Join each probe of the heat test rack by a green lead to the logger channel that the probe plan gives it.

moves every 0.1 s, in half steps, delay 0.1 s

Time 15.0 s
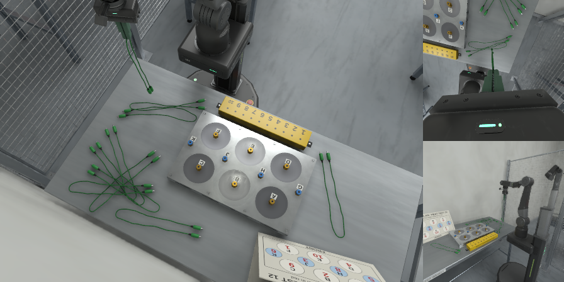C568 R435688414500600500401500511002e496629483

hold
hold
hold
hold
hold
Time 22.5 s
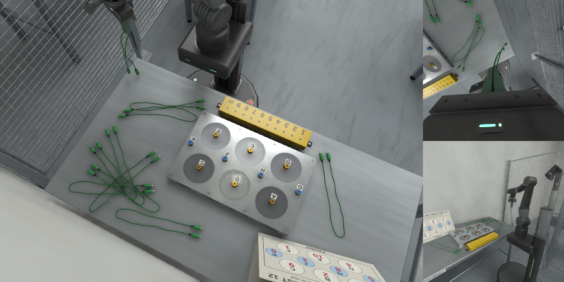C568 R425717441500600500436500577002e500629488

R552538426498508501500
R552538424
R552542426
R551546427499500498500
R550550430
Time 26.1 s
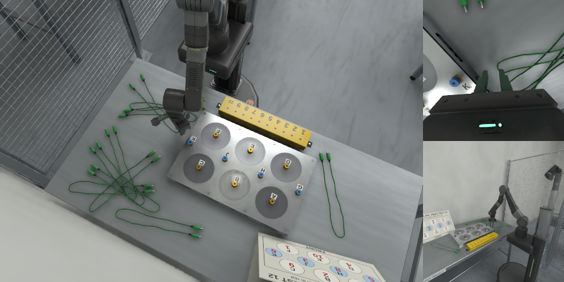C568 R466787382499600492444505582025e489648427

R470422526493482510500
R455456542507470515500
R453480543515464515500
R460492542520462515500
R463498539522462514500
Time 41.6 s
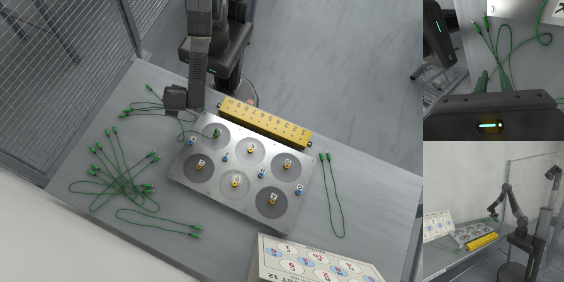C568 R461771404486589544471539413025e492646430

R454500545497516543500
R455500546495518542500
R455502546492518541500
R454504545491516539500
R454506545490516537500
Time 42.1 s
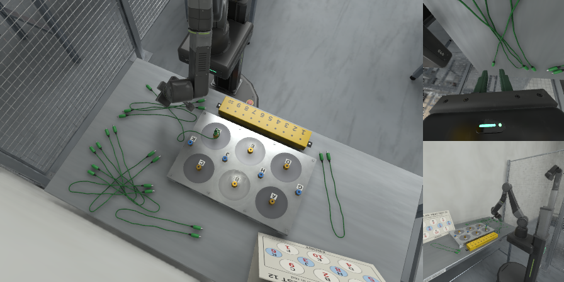C568 R447771417458578546442516420025e491646430

R455516546491516533500
R453530552493518529500
R458542547499516522500
R473550532505512511500
R487546519508506503500
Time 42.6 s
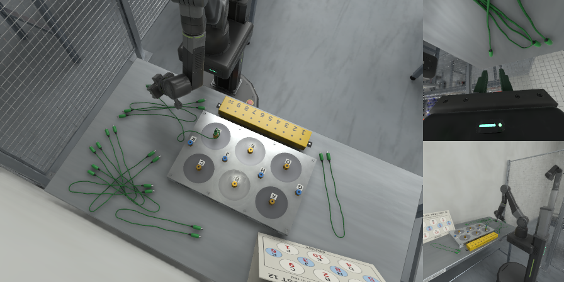C568 R435779429446567551429496430025e482654420

R495534509508502499500
R500522504
R502512504502500499500
R502506504502500499500
hold
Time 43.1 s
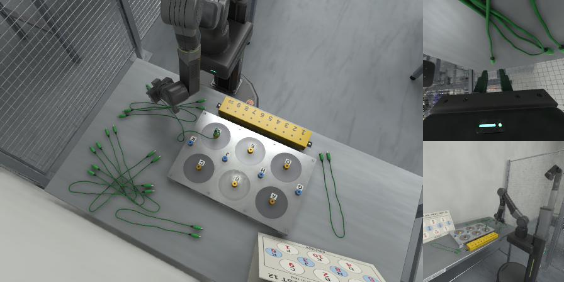C568 R434786431447565555427500431025e479660414

hold
hold
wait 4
R493506510
R484514518
R475528527501500502500
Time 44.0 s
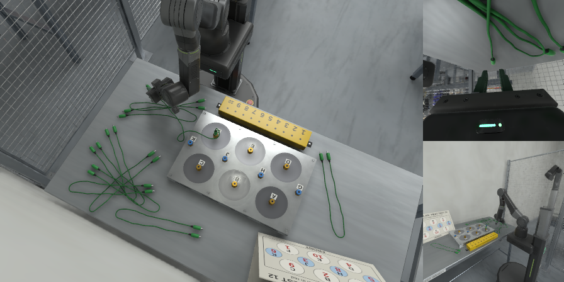C568 R433788432448565555427500431025e477662413

R472538530
R481534522
R491522510
R498512505
R501508502
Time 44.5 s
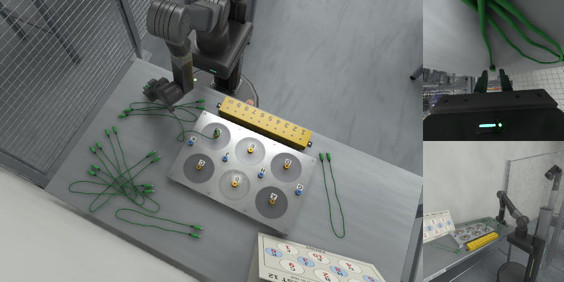C568 R428795437447564556427500431025e469668410

R501504502
R501502502500498500475
hold
hold
hold
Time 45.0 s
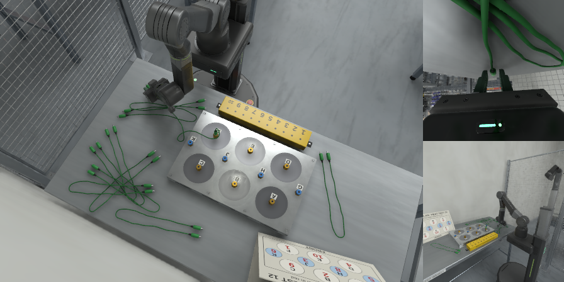C568 R428797437447564555428500431017e468669409

hold
hold
R500498500
R502492499
R504486498
R505474498
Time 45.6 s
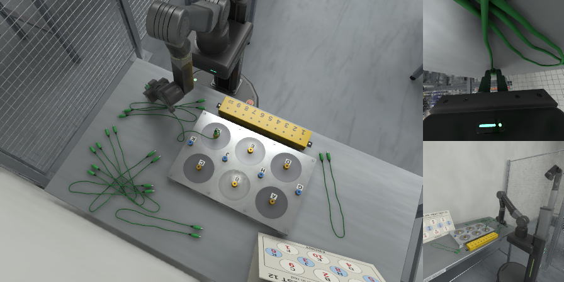C568 R428795437447564555428500431012e469668410

R508462494
R510460493
R508466494
R504480498
hold
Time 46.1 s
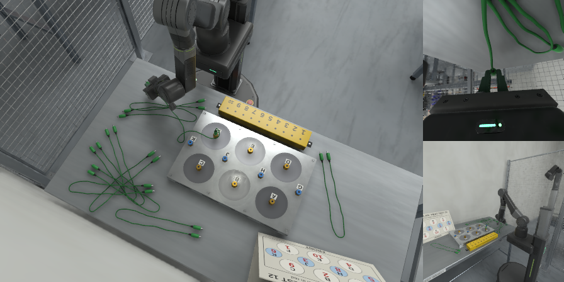C568 R430787435447564555428500431012e474661415

hold
R507472497495498502500
R518444492486494504500
R541422484477490508500
R558412472473486512500
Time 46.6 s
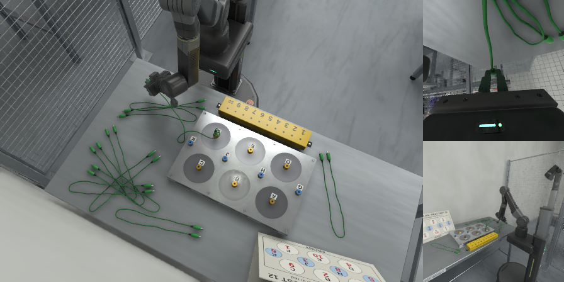C568 R433779434443566549430493429012e479654421

R569414467466488513500
R573424467460490513500
R575434467455494511500
R573442467453498508500
R573448467452500502500
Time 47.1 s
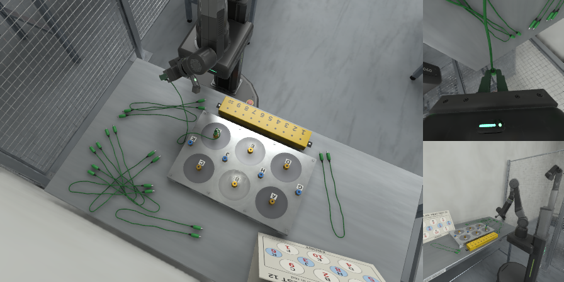C568 R452757424431571517440458432012e499635450

R576452464453500497500
R580456462454500494500
R586460462454500490500
R591462459455502487500
R595464458455504483500
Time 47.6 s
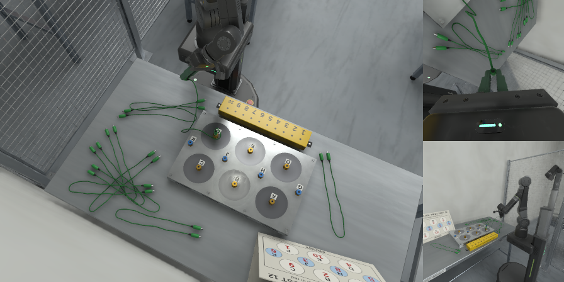C568 R475745414434574484438435456012e503629475

R603468456458506479500
R609472456459510477500
R615478453462512473500
R617484454466516473500
R617490454470520472500
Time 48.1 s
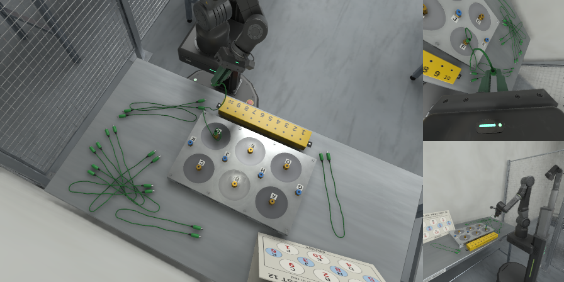C568 R505737402446575460422438488012e504629482

R616496455472522471500
R616500457472524471500
R616506457474526472500
R616514457476528471500
R615520458478530470500
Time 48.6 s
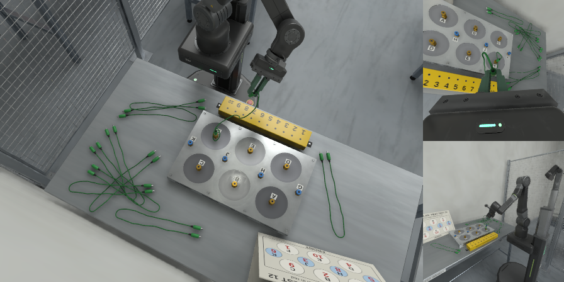C568 R540737389456576451410464525012e521632469

R612528461479532472500
R608536463479534472500
R604548462481534473500
R598558465482534475500
R588570467484532479500
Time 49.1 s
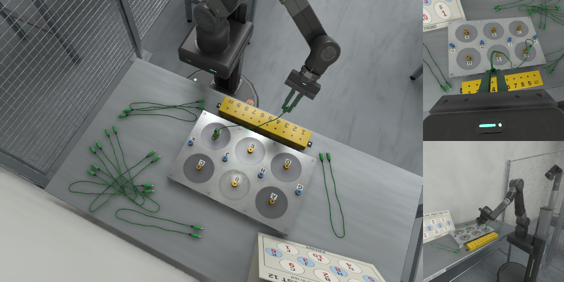C568 R570748379459577451419493558012e544644456

R581580470488528483500
R570592475491522491500
R557598481496514495500
R538588487500506500500
R519568494502502504500
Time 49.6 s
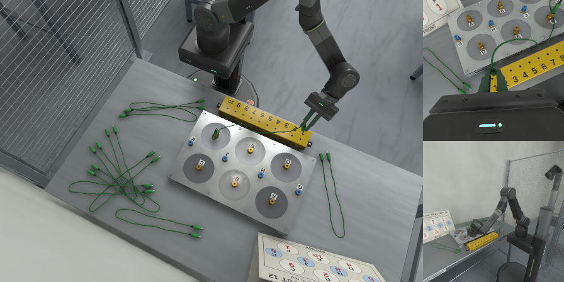C568 R587770373456577453430503571012e563660446

R507548497
R502532499503500501500
R500518500503500501500
R497508499501500502500
R498502501
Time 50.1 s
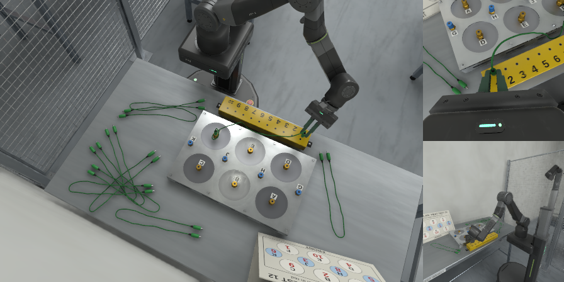C568 R589780372454576455430500572012e570670442

R498500501
R498500501
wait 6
R497498499
hold
hold
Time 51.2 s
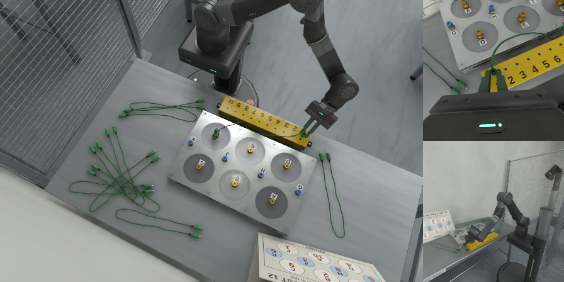C568 R589781372453576455430500572012e570670441

hold
R497508499
R497514497
R497512499
R498508501
R498508501
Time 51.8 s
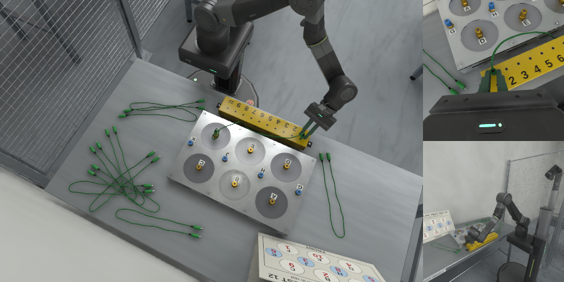C568 R589783371453576455430500572012e571671441

R498508501
R498512501
R498516501
R498520501
R497522499
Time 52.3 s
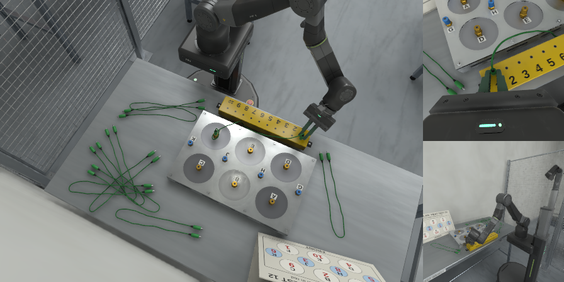C568 R589786371453575454430500572012e573673440

R497522499
R498512501
R498506501
R498498501
R497496499
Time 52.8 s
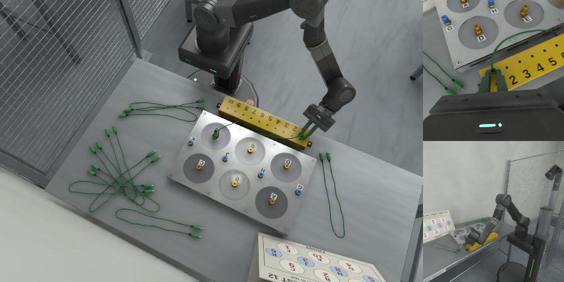C568 R589787371453576455430500572012e573674440

hold
R498496501
hold
hold
hold
R498498501
hold
hold
R498498501500500500513
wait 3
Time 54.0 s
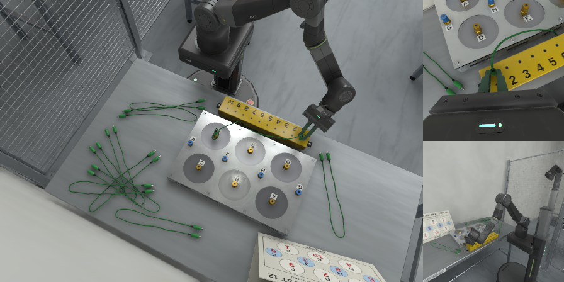C568 R589787371454576455430500572012e572673440

hold
hold
R505488506499498498500
R518468516496496495500
R523438522497494493500
R523410522497492488500
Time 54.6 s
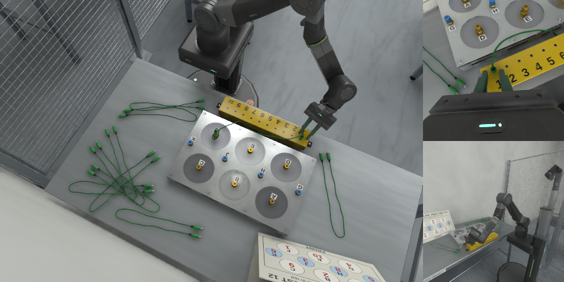C568 R591783373455576453429502571025e572671442

R495408522504494489500
R446428526516498497500
R409456532528500505500
R394478537536500508500
R388490539542498505500
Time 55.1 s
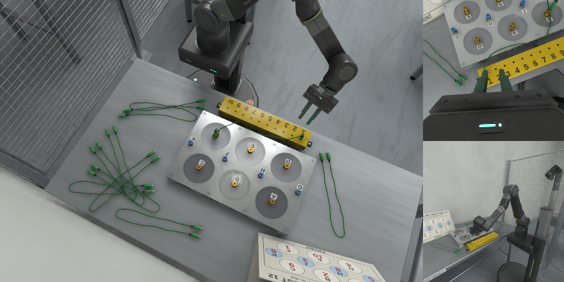C568 R580763381461584463426495568025e553651451

R387496542544500500500
R388498543545502497500
R390500543543504494500
R393500541543506488500
R396500542540508482500
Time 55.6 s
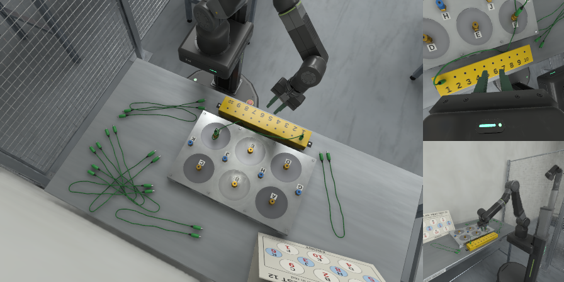C568 R550762393464593499426472561025e535642449

R398502541536510477500
R402502540532512475500
R407502537529516472500
R411504535526518469500
R415504531520520467500
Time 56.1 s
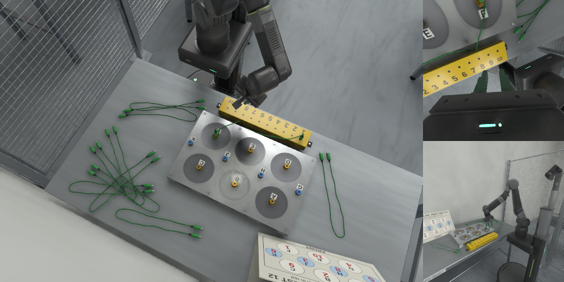C568 R526763403486595529425471560025e520639447

R421504529516524467500
R425504527511526466500
R428506526505526467500
R432508524503528468500
R435510520501530469500
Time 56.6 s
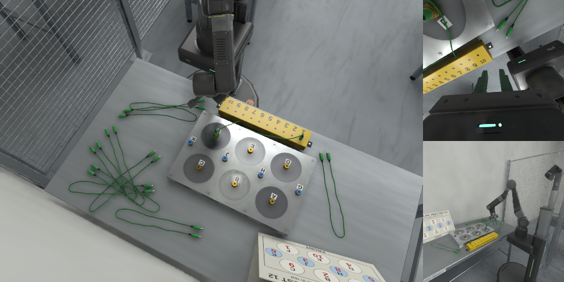C568 R502764411529587539435489575025e498639442

R436514518498530470500
R436520518496532471500
R436534518499532472500
R437554517504532474500
R451564513508526479500
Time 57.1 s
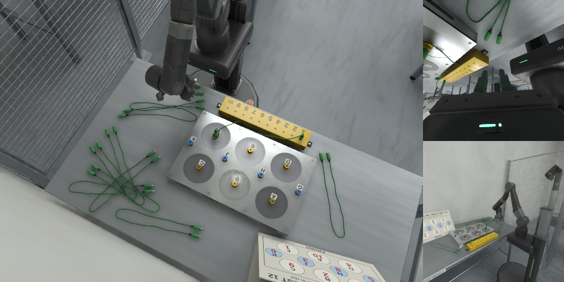C568 R486770415560576525457505590025e479644436

R475564509511514486500
R494552505512506492500
R500536504507502497500
R500522504504500498500
R501512502
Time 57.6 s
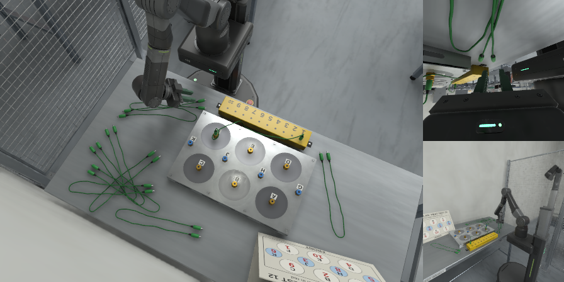C568 R479785417573565522470501595025e462659423

R501504502502500499500
R501502502
hold
hold
R503498501
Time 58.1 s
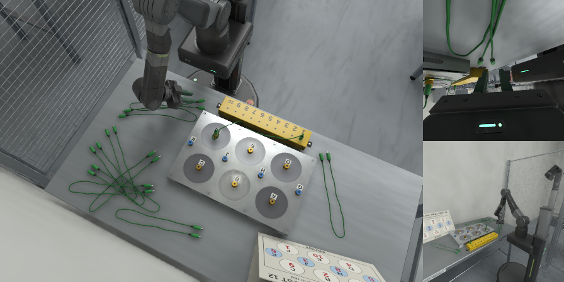C568 R479787418573564523470500595025e461661421

hold
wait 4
R503500503
hold
hold
hold
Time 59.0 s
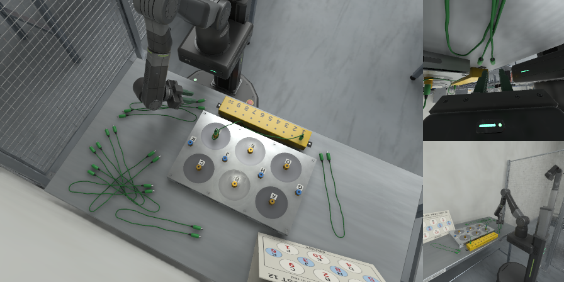C568 R479787418573564523470500595025e461661421

R505502502
R513504505
R521510508
R524514509
R526518508
R526520508
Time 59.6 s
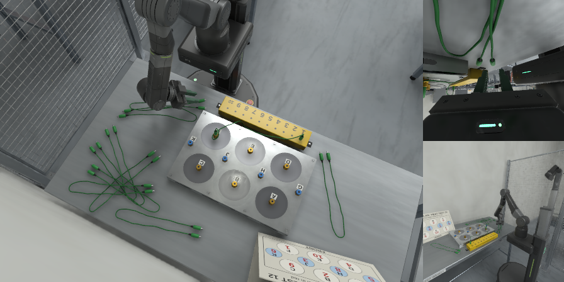C568 R484790419573564523470500595025e463662418

R521524508498502501500
R516524506
R509518505
R503512503
R501506502
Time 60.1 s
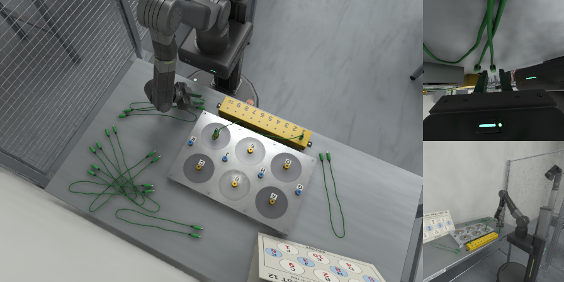C568 R488795420573564522471501596025e463666415

R501504502
hold
R501500502500500500475
hold
hold
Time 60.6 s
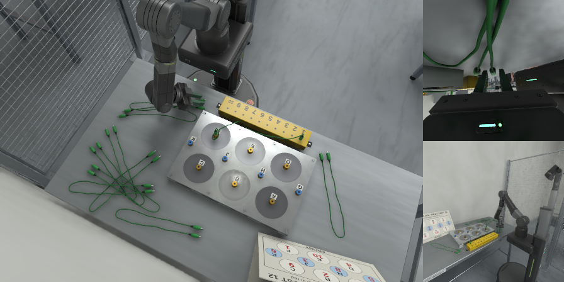C568 R488797420573564522471501596025e463667414

hold
hold
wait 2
R500494500
R497486499
R493472499
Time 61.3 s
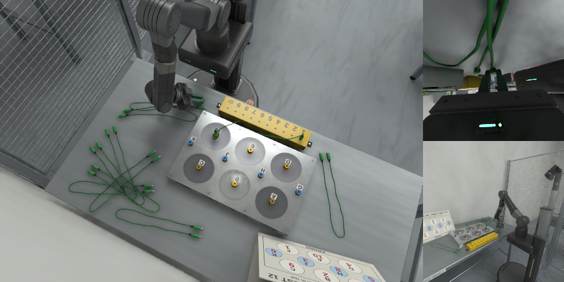C568 R488796420573564522471501596012e463667414

R488462499
R488462499
R493466499
R496480500
R498494501
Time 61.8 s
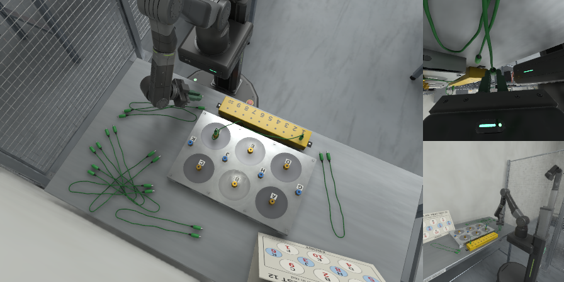C568 R486787420573564522471501596012e465659421

hold
hold
R501472502496498506500
R501444502493498514500
R502436504500496529500
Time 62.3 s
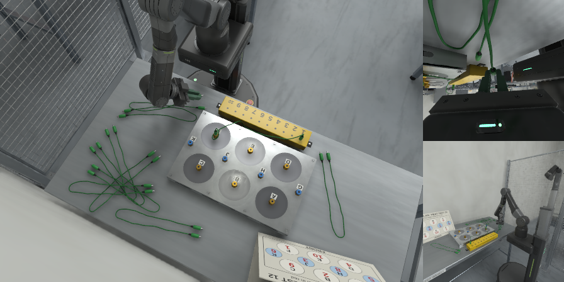C568 R485784419572566522470501595012e466656423

R503440501511496539500
R506450499515496544500
R511460500514496546500
R516466497510496546500
R522470495507496545500
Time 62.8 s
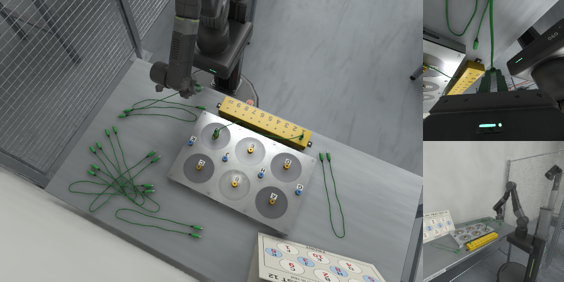C568 R486769419544585530470482594012e487640442

R525476493504496544500
R529480491501496546500
R533486490495496544500
R536490488492496541500
R536494486489498540500
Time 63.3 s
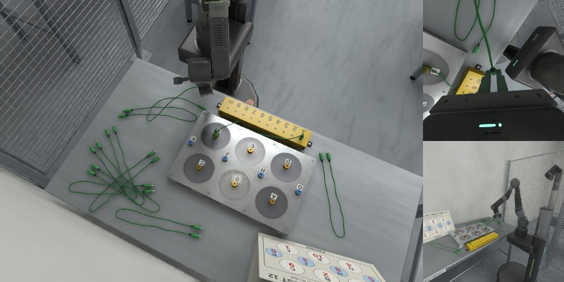C568 R495763416499595533478468592012e505634454

R536496486484500538500
R536498486481500535500
R537500484477500532500
R538504483474502529500
R538506483473502527500
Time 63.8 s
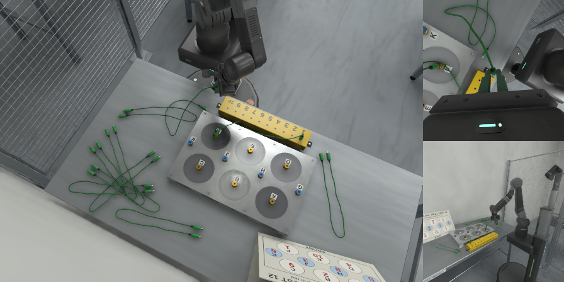C568 R504762412468593519487476596012e514634456

R537510484471502524500
R535516485470502522500
R531530486472504521500
R527542488476504520500
R516554493488502516500
